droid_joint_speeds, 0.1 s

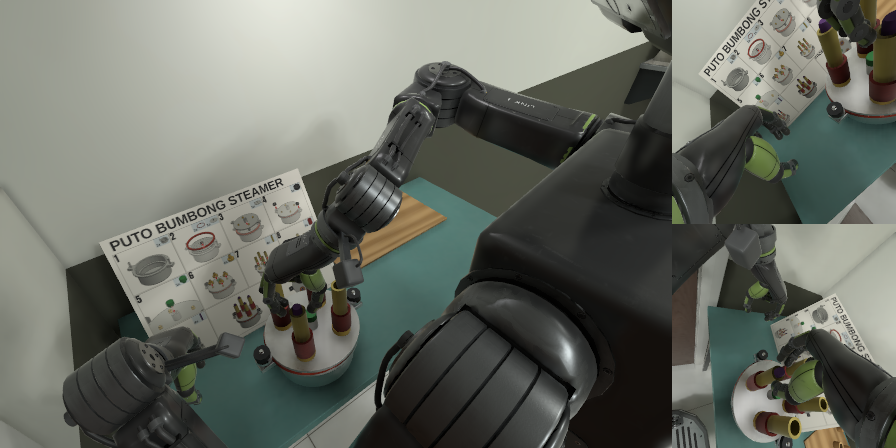R joints 100 -6 -93 109 60 -72 79, 320 199 1045, 2 2 -100, 72 69 3, 30, tips 15 24 124, 24 69 125, 6 69 125, -10 40 66, -21 39 60. L joints 9 25 33 127 49 -112 -22, 369 369 972, 0 0 -100, -93 36 0, 41, tips 15 -19 124, 23 -75 125, 6 -75 125, -10 -40 66, -22 -39 60. Torso joints 460. Base. Camera 11 356 1470, 61 -49 -62, -66 -75 -6

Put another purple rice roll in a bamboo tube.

[0.04, 0.01, 0.07, -0.01, 0.07, -0.03, -0.04, 0.68, 0.000, 0.000, 0.000, 0.000, 0.000, 0.000, 0.000, 0.000, 0.000, 0.000, 0.000, 0.000, 0.000, 0.000, 0.000, 0.00, 0.00, 0.00, 0.00, 0.00, 0.00, 0.00, 0.58, 0.000, 0.000, 0.000, 0.000, 0.000, 0.000, 0.000, 0.000, 0.000, 0.000, 0.000, 0.000, 0.000, 0.000, 0.000, 0.000, 0.000, 0.000, 0.00]
